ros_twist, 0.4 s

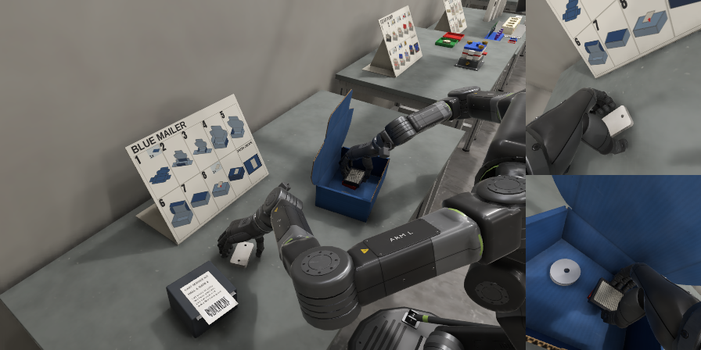R 428 -149 812, 0 0 -100, 99 17 0, 49, tips 14 14 125, 21 77 125, 4 78 126, -12 78 121, -28 74 109. L 525 319 795, 0 0 -100, -93 -37 0, 67, tips 15 -6 124, 21 -88 125, 4 -88 125, -13 -88 122, -28 -89 109. Base. Camera 80 826 1550, 48 -64 -60, -80 -61 1

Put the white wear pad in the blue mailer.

right_twist: {linear: {x: 0.001, y: 0.000, z: 0.000}, angular: {x: 0.00, y: 0.00, z: 0.00}}
right_gripper: {position: 0.054}
right_thumb: {thumb_x: -0.001, thumb_y: -0.037, thumb_z: 0.003}
right_index: {index_x: 0.000, index_y: 0.026, index_z: 0.003}
right_middle: {middle_x: 0.000, middle_y: 0.014, middle_z: 0.001}
right_ring: {ring_x: 0.000, ring_y: 0.012, ring_z: 0.000}
right_little: {little_x: 0.000, little_y: 0.009, little_z: 0.000}
left_twist: {linear: {x: 0.001, y: 0.000, z: 0.002}, angular: {x: 0.00, y: 0.00, z: 0.00}}
left_gripper: {position: 0.033}
left_thumb: {thumb_x: 0.000, thumb_y: -0.034, thumb_z: 0.000}
left_index: {index_x: 0.000, index_y: 0.029, index_z: 0.000}
left_middle: {middle_x: 0.000, middle_y: 0.036, middle_z: 0.000}
left_ring: {ring_x: 0.000, ring_y: 0.029, ring_z: 0.000}
left_little: {little_x: 0.000, little_y: 0.030, little_z: -0.002}
cmd_vel: {linear: {x: 0.000, y: 0.000}, angular: {z: 0.000}}
